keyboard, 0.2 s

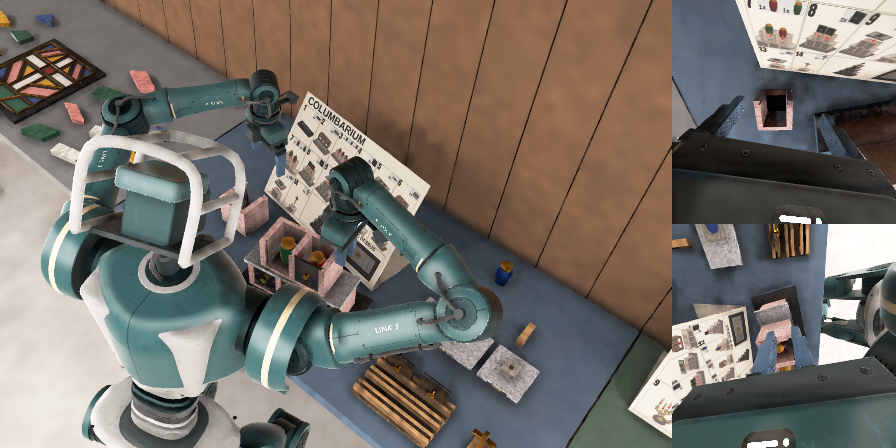R 58 1012 802, 0 100 1, -55 0 -84, 21. L -118 1117 1176, 0 100 1, 57 0 -82, 104. Base. Camera 1308, 3 75 66, 100 -4 0

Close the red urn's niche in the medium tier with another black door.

R> d28 r3 s18 e1
